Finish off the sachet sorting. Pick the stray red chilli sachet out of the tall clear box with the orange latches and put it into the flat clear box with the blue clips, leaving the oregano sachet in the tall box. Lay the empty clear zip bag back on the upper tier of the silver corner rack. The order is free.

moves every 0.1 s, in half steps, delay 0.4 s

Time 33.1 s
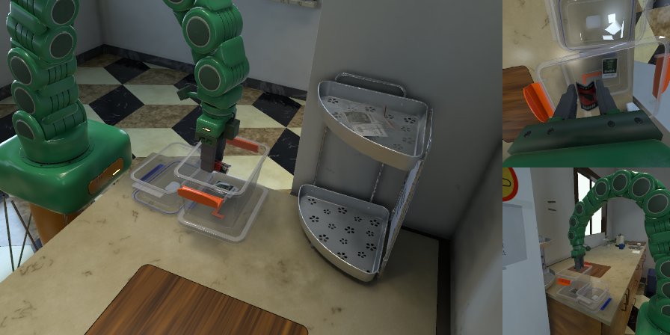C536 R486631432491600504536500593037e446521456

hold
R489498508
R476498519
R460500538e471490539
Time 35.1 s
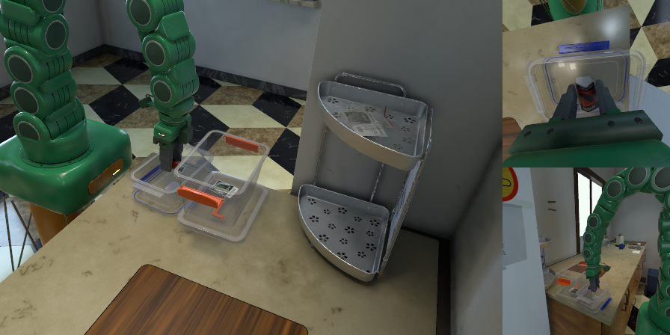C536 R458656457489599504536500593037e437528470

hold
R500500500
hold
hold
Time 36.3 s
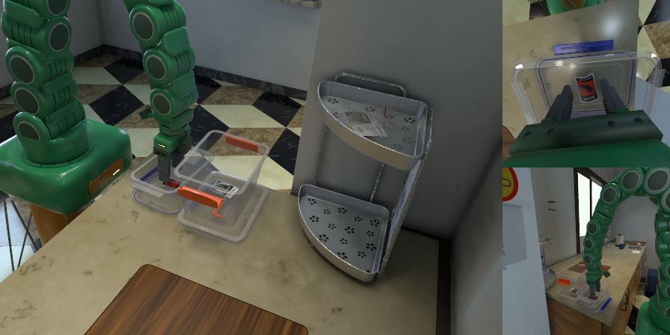C536 R458657457491600504536500593056e437529469

R512418495
R508432497501500503505
R508450497
R506470497
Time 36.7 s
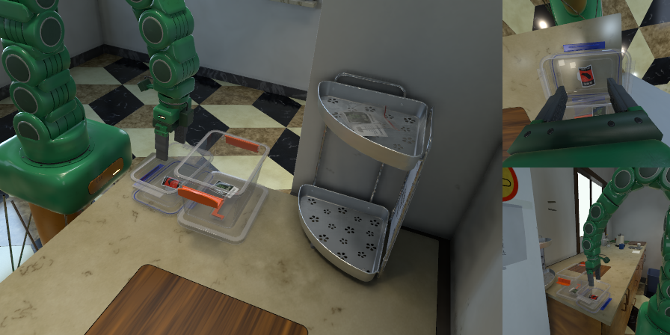C536 R459640456491599504536500593082e429520474

R501488498
hold
hold
R500500500
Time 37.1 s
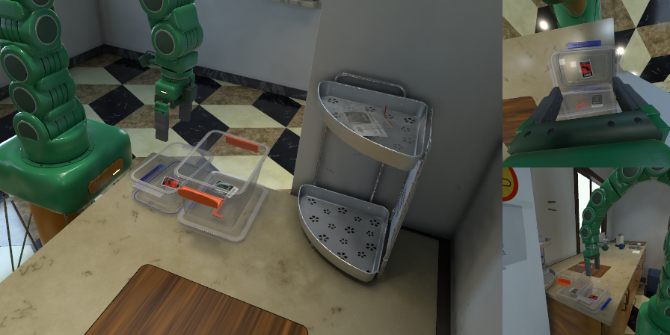C536 R461626456490599504536500593094e423513477

hold
hold
hold
hold
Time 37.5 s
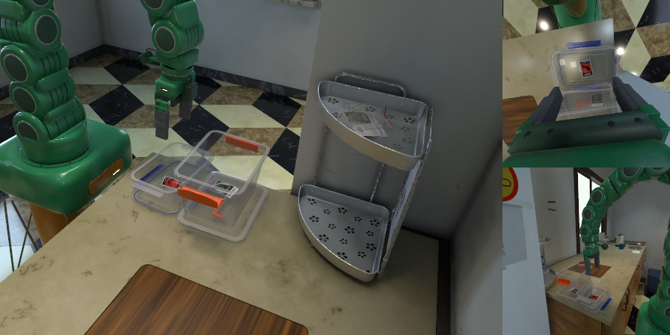C536 R461625456490599504536500593094e423513477

hold
hold
hold
hold
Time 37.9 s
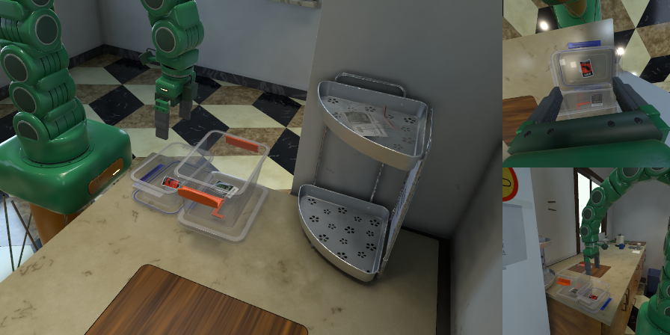C536 R461625456490599504536500593094e423513477

done
